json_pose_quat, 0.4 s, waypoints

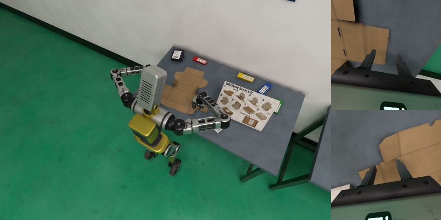R 397 -182 60, -2 21 -98, -8 97 21, 56. L 422 284 67, 0 -10 -100, 0 100 -10, 56. Base. Camera -351 -491 1459, 37 33 -87, 54 -84 -9
{"right": {"position": [0.397, -0.182, 0.060], "rotation": [0.004, 0.043, -0.994, -0.104], "gripper": 0.056}, "left": {"position": [0.422, 0.284, 0.067], "rotation": [0.001, 0.000, -0.999, 0.049], "gripper": 0.056}, "base": [0.000, 0.000, 0.000]}

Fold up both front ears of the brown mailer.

{"right": {"position": [0.364, -0.161, 0.022], "rotation": [0.007, 0.047, -0.993, -0.111]}, "left": {"position": [0.392, 0.258, 0.070], "rotation": [0.000, 0.004, -0.999, 0.035]}}
